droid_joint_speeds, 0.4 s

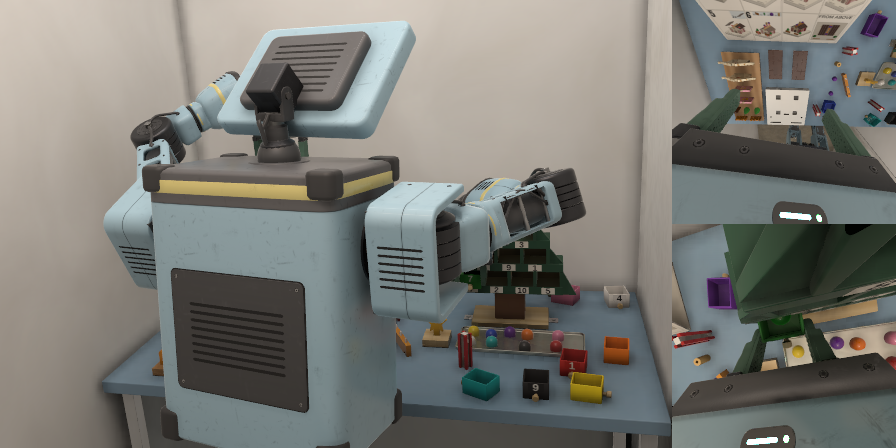R joints 98 26 -110 84 -109 54 -125, 587 -128 124, 43 9 -90, 20 -98 0, 49. L joints 120 44 -88 82 -76 110 -139, 480 296 414, 0 0 -100, 0 -100 0, 110. Torso joints 519. Base. Camera -971 -631 765, 84 46 -28, 46 -89 -8

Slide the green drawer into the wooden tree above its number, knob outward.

[0.00, -0.02, 0.01, -0.04, 0.01, 0.00, -0.02, 0.60, 0.00, 0.00, 0.00, 0.00, 0.00, 0.00, 0.00, 0.00, 0.000, 0.000, 0.000, 0.000]
